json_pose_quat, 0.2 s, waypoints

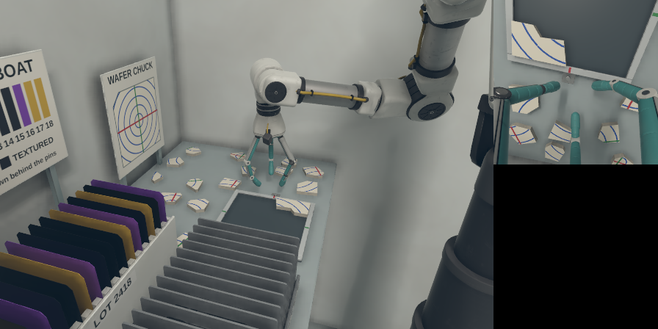R 194 -503 847, -9 -6 -99, 66 -75 -1, 58, tips 0 -35 200, 31 18 199, -31 17 199. Base. Camera 458 304 1337, -21 -86 -47, -97 23 1
{"arm": {"position": [0.194, -0.503, 0.847], "rotation": [0.014, 0.935, 0.351, -0.052], "gripper": 0.058, "thumb": [0.000, -0.035, 0.200], "index": [0.031, 0.018, 0.199], "middle": [-0.031, 0.017, 0.199]}, "base": [0.000, 0.000, 0.000]}

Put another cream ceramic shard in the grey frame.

{"arm": {"position": [0.208, -0.565, 0.847], "rotation": [0.021, 0.996, -0.090, -0.021]}, "base": [0.000, 0.000, 0.001]}
